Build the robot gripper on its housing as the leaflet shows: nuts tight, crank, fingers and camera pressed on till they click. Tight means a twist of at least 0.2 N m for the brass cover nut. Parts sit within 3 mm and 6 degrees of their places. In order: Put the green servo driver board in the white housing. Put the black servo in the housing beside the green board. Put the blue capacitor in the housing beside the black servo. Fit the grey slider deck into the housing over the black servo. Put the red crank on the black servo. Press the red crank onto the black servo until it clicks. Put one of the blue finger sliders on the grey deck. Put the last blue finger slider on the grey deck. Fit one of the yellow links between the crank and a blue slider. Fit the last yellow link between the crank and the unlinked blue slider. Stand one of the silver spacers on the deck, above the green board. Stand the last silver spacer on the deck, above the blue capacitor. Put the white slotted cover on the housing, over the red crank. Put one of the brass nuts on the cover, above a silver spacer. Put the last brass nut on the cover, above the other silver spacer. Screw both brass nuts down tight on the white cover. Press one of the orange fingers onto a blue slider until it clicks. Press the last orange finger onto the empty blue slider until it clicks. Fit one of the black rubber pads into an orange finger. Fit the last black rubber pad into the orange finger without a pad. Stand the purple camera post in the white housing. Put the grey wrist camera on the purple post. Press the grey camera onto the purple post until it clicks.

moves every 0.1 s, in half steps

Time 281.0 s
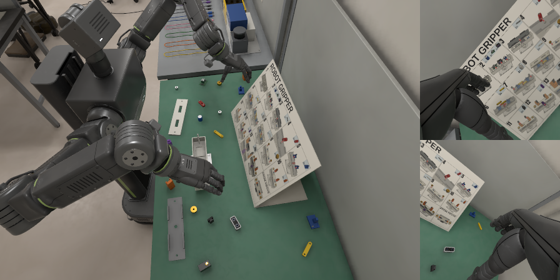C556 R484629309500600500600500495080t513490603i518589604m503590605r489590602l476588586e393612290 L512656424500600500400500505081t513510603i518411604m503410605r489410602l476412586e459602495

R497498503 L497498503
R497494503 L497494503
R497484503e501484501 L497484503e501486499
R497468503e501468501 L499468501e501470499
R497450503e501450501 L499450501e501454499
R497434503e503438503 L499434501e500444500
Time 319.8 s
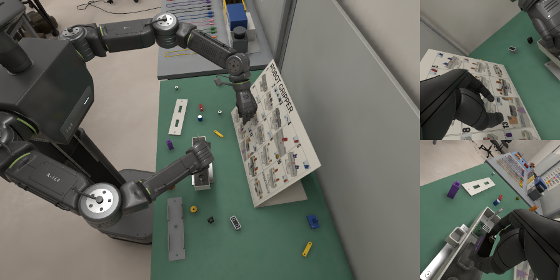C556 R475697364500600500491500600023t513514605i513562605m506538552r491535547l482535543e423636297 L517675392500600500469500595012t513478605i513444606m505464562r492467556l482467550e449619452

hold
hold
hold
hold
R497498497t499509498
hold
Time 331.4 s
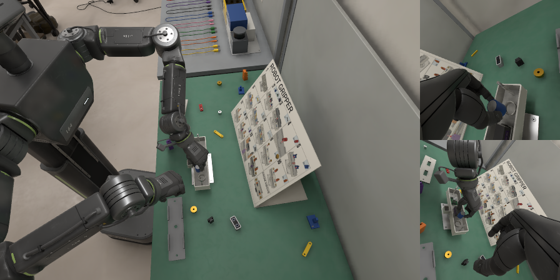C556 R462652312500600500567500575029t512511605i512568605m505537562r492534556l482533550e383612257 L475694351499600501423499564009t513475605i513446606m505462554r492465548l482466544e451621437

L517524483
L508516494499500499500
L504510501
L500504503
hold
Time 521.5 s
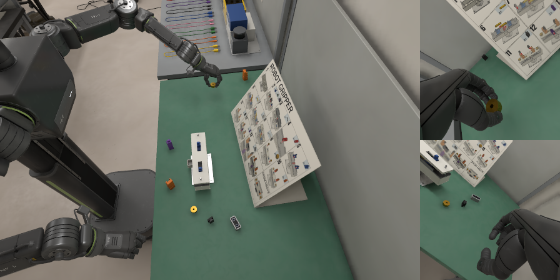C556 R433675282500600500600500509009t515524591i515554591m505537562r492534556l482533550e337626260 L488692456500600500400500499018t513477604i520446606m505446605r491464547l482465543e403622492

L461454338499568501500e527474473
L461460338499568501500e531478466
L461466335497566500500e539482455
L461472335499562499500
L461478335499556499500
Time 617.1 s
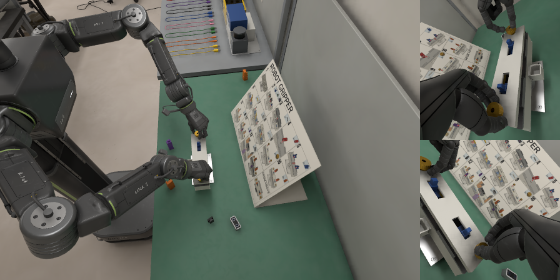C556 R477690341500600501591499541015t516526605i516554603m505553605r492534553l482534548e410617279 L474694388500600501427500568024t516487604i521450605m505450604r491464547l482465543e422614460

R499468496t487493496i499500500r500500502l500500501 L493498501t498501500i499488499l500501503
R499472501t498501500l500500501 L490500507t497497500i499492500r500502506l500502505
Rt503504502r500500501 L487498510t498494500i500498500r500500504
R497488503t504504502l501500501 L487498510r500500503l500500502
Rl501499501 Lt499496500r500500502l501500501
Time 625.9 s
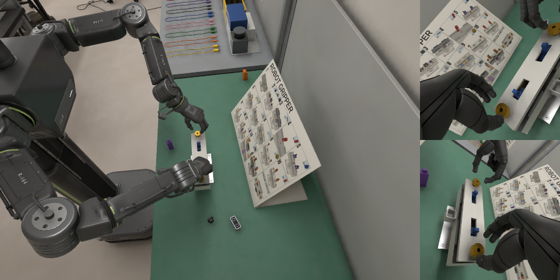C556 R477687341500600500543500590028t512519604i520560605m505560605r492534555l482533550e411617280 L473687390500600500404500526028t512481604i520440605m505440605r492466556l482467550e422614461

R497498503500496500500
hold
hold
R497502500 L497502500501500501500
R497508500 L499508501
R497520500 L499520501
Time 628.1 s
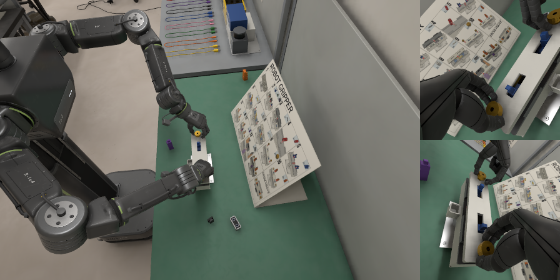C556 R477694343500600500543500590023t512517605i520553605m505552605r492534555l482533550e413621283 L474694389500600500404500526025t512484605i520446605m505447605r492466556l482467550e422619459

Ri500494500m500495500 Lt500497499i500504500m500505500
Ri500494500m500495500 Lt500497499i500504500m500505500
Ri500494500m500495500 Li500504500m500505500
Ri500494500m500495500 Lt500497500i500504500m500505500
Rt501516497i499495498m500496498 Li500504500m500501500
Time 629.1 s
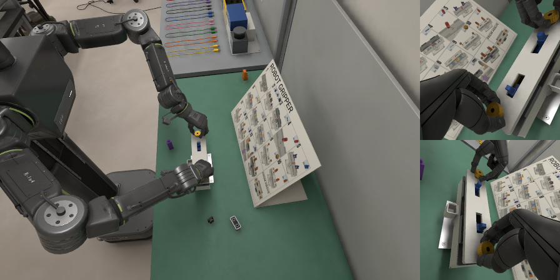C556 R478695343500600499549501587015t510518605i520546605m505547605r492534552l483533547e413620283 L475694389500600500406500534017t513484605i520455605m505454605r492466555l482467549e422618459

R503498503500544500500r500500498 L499498501499544499500t506451474i494522487m498522485
R503496503500534500500t510548472r500500498l500500498 L499498501499536499500i495522487r500500497l500500498
Lt505452474i496524486l501500498
Rt513548472m498478485r500500498l500500498 Lr500500498
L501498501t502453475i494523487r500500498l500500498
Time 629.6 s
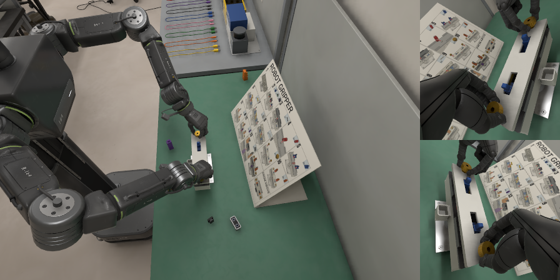C556 R478695343499600499564501577014t507519604i520545605m505547605r492534549l482533544e414614283 L474694389500600500413500550015t516482604i520455605m505455605r492467551l483467546e422617461

hold
Rt514548472r500501499l500501499 Lr500500498l500500498
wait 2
R501498504500512497500e500504497 L501498501500510500500t501453474m499521486r499499499l500499499
R501498504500520497500t515548472i494477487r500501499l500501499 L501498501501520499500
R503496503501528499500 L500498500501528499500
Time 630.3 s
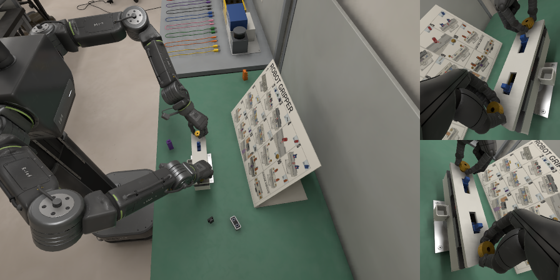C556 R478695343500600499565501576014t507519604i520545605m505547605r492535548l482534543e414614283 L474694389500600500415500552015t516483604i520455605m504456605r492466549l482466543e422616461

R504496504501530499500 L500498500501530499500
R504496504500524500500 L500498500500522500500t499453475m499520487r500499499l500499500
Rt517548471r499501500
hold
hold
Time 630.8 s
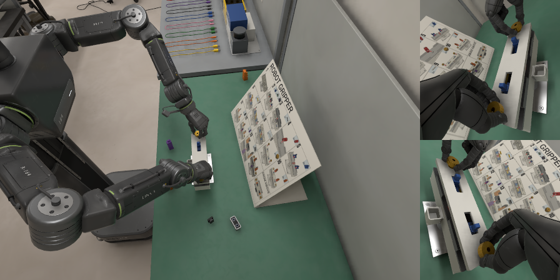C556 R478695343500600499576501565014t506519604i521544605m505547605r491536547l482535543e414613283 L474694389500600500423500564014t518482604i520455605m504457605r491465548l482465543e422615460

hold
Rt518549470i494478486 Lt496453474m499519487r500499499
hold
hold
R503498503500508500500 L500498500500512500500
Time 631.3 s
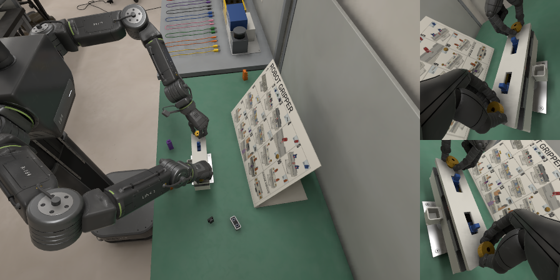C556 R478695343500600499576501565014t507519604i520545605m505547605r491536547l482535543e414613283 L474694389500600500423500564014t518483604i520455605m504456605r492464547l482465543e422615460

R503498503500516500500t519549469i494477486m498477484 L499498501500522500500
R503498503500522500500 L499498499500530500500t495453474i494522487
R503498503501524499500 L499498499499532499500
R503498503500520497500 L499498499499524499500e500496497
Rt496539475i495481488m499480486 L500498500499516499500
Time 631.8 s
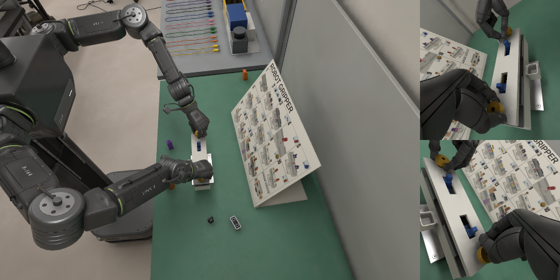C556 R479695344500600500582500557000t528549592i518539602m505541602r491536547l482535543e414614284 L474695389500600500433500574014t518482604i521455605m504457604r492464547l482465543e422614460

Rt491514493i495482491m499482489
Rt491508497m499485490 Lt494453474m499517488
Rt491510495i495483490m499484489
Rt492513492i494480488m498481487
hold
R496498499500500500500 L496498499500500500500
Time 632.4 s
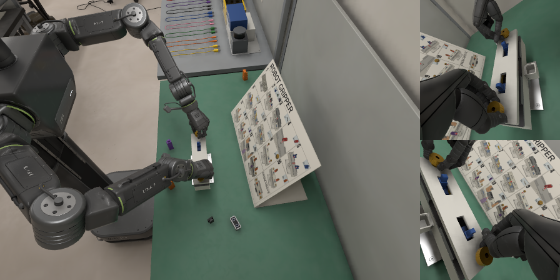C556 R480694344501600499584500554000t528553592i518538604m505539603r491536547l482535543e414614283 L474695389500600499435500576014t518483604i521455605m505457604r492464547l482465543e422613460

Rt492514491i492480487m497481486
R496500499i492480486m497481486
Rt493513491i491481486
Rt493513491
R490498493t496512493i491484488m498484488 L496498499501496499500t494465487i496515493m500512493
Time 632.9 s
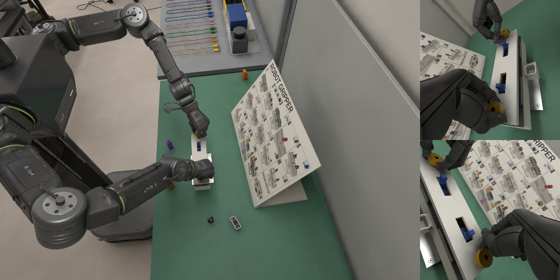C556 R480694344501600500584499555000t529553593i518535602m505536603r491536547l482535543e414615284 L474695389499600499435500576014t517483604i520455605m505457604r492464547l482465543e422613460

R482494487t495503501i494493493m499493494r500500501l500500501 L497498500501480499500t498492499i499504499m500503499e500514503
R477490483t493485511i497507498m500507500r500498505l501498505 L500498503503466497500t500501500i501500500m500499500
R477484483499502501500t490474514i496516500m501514502l501497505 L501498504501458499500t500501500i501499500
R483478489t489473512i496517500m500512501l501498505 L500498503501462499500t499501499i500498499m500498499
R489472494i497512500m500508500r500500502 L499498501499474499500t499501499i500498499m501498499
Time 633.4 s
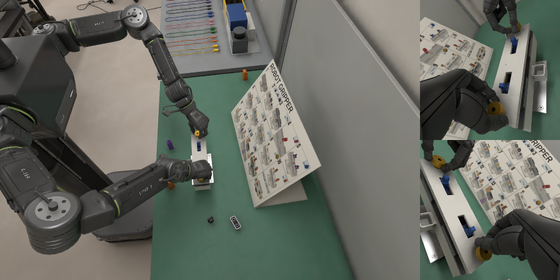C556 R478692343501600500584500554003t527535605i516550602m505551605r491534552l482532548e412614281 L475694389500600500422500563020t518486604i520452606m504454605r492464547l482465543e422615461

R496472496499500501500t490487502i498505500m500504500l500500502 Lt498503499i500491499m501490500r500500501l500500501
R499466499t489494499i499500500m500501500r500500502 L496500501t497502500i500488500m501484500r500503503l500501503
R499468501t489499498i499497499m500497500 L492500506500498500500t497500501m501488501r500502505
Rt495502499 L487500507t497496501i500496501m500495501r500501503l501501504
R497484503t499503500r500500501 L484498507t498494500r500500502
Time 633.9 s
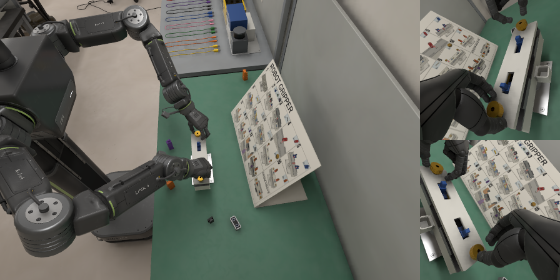C556 R478687342500600499584500554016t512524606i515552601m505553605r491534554l482532550e411611280 L474694389500600500419500558034t514487604i520440605m505439605r492466551l482466547e422616462

Rt501503500 Lm500501500r500500502l500501503
Ri499500500 Lt499497500l500501502
Ri500501501 Lr500500502
Rt500500499i500501500 Lt500499500r500500502
Ri500500499
Ri499501500 Lr500500501
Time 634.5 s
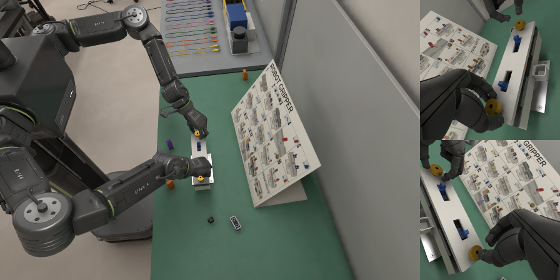C556 R478686342500600499584500554012t513527605i515551600m505553605r491534555l482532550e411611280 L473694390500600500419500558028t513481604i520441606m505440605r492467555l482467550e421616462

R494498500500492500500t500494500i500507501m501505500 L496500501500496500500
R492498497500472500500t500492500i499509501m501507500 L496500501500482500500
R491500494500448500500e497514494 L494500503500466500500
R493498496500422500500e499536496 L496498501500452500500
R494498497500406500500e501558501 L497496500500442497500
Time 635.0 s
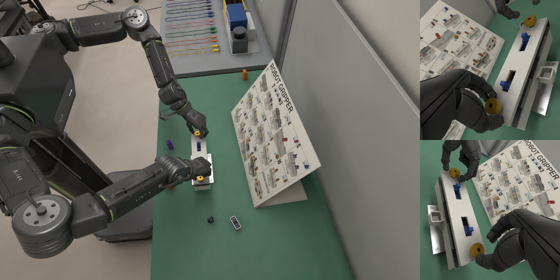C556 R477687341499600498567502574028t513519605i515559601m505560606r491534555l482532550e410612279 L473694390500600500410500544028t513481604i520441606m505440605r492467555l482467550e421617462

R496498501503420500500i499502500 L499500501500450497500
R497494503504446499500
hold
hold
hold
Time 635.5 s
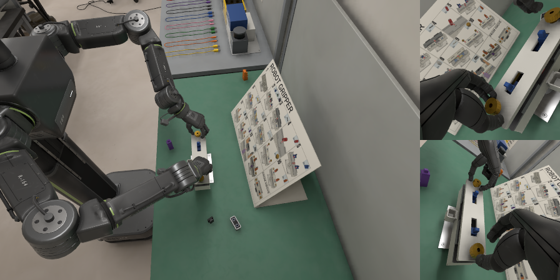C556 R477686341500600499542500591028t513519605i515559601m505561606r491534555l482532550e411619279 L473695390501600500404501527028t513481604i520441606m505440605r492467555l482467550e422620460

L496498501
hold
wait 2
R497504503
R500512503
R500524503
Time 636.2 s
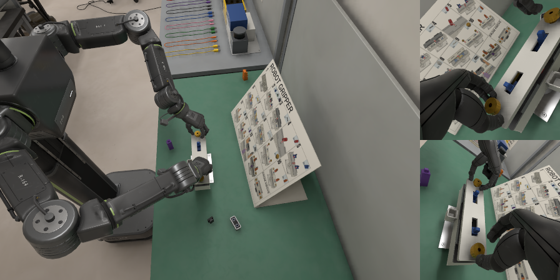C556 R477687341500600500542500591028t513519605i515559601m505561606r491534555l482532550e411619280 L473694390501600500404501527028t513481604i520441606m505440605r492467555l482467550e422620460

R500532503 L499498501
R499536501
R497534503
R497526500500500500500
R497518500t499500500
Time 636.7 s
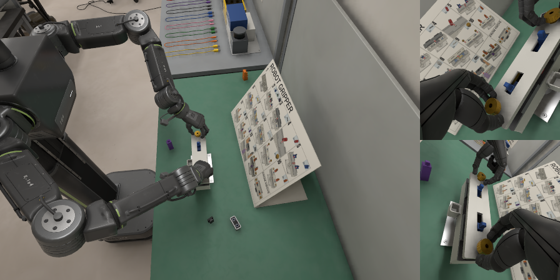C556 R477694341500600500542500591028t513519605i515559601m505561606r491534555l482532550e412622281 L473694390501600500404501527028t513481604i520441606m505440605r492467555l482467550e422620460

R497512500
hold
hold
R497498503
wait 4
R500498511t500506500i501503501m500494500 L506498500499498501500t500496500i500507500m500505500
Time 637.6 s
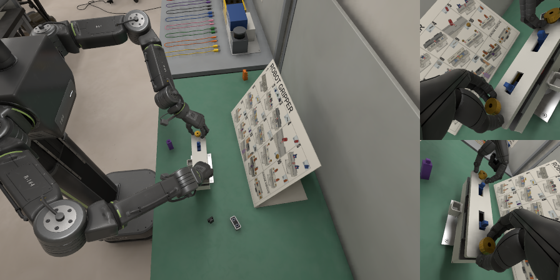C556 R477695341500600500542500591029t512519605i515559601m505561606r491534555l482532550e412623281 L473694390501600500404501527028t513481604i520441606m505440605r492467555l482467550e422620460

R503498517 L513500499
R504498518t500506499i500503500m500494499 L513500499500498503500t500496500i499507499m500505500
Rt500501499m501494499 L508500500t500501500i499507500m500505500
Rt501503499m501494500 Lt500499500i500506500m500505500
Rt501504499i500504500 Li500506500m500505500
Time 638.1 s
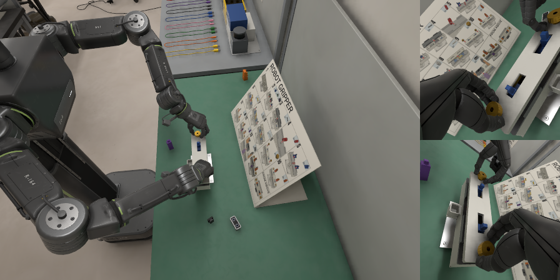C556 R478695343500600500542500591028t512516605i516561601m505552605r491534555l482532550e413623283 L474694389499600500403499526022t512484605i520451606m505448605r492467555l482467550e422620459

Rt501504499i500506500m500495500 Li500507500m500505500
Rt501504499i500506500m500494499 Li500504500m500505500
Rt500503499m500494499 Li500501499m500506500
Ri500502501m500499500 Lt501485497i498507497m500504497
Rt502523495i500492501m499493496r500500499l500501499 Lt503467489i496516493m499512492r500499498l500499499
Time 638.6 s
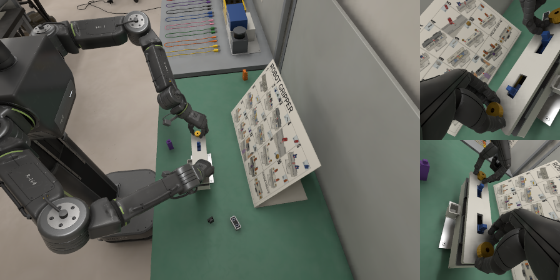C556 R478695343500600500542500591030t512514605i516568601m505546606r491534555l482532550e413623283 L475694389499600500403499526019t513485605i521454606m505453606r492467555l482467550e422620459

R497498503500502500500t504540485i500482499m499485491r500500498l501500498 L499500501499502499500t505454479i494522489m498518488r500500497l501500498
R499498501500514500500t507549474i500477495m498480486l501500498 L500498503499514499500t506450472i494527484m498521486l501500498
R500496506500528500500t506546475i500484496m499479485r500500498l501500498e504480501 L500498503499528499500i497528484r500500498l501500498
R500496508500540500500t505545475i501491498m499476484r500500498l501500498 L499498501500540500500i494525485r500500498l500500498
R500496511500544500500r500500498 L500498500499544499500i493523486r500500498l500500498
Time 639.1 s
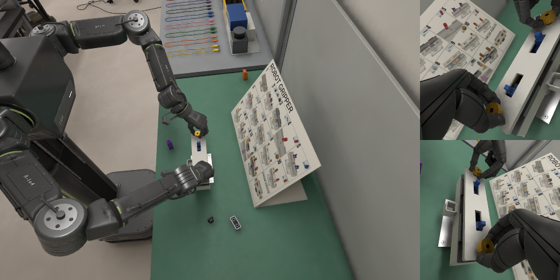C556 R478695342500600499552501586015t513521604i516551601m505546605r491534552l483533547e413621282 L474695389500600500407499536015t514483605i520456606m505454605r492466551l483467547e422619460

R499496510501534499500r500500498l500500498 L500498503499536499500
Rr500500498l500500498 Lt504452473i493522487r500500498l500499498
R499496510501510499500 L503498506
Rt508545474i500492498r500501498l500501498
Lr500499499l500499499
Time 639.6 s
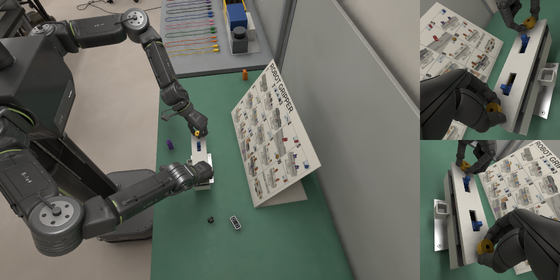C556 R478695342500600499564500577015t510521604i517550602m505546605r492534549l482533544e413618282 L474695389500600500413500550013t516482605i521457605m505454605r492467549l482466544e422619461

hold
Ri500491497r500501498l500501499
Lt501453473r500499499l500499499
hold
Rt509544474l500501500
R497498511500496500500t507538483i499493498m498481489 L503498506500502500500
R496498513500480500500t502513497i500498499m500493497 L503498506500510500500t500453473i493521488r499499499
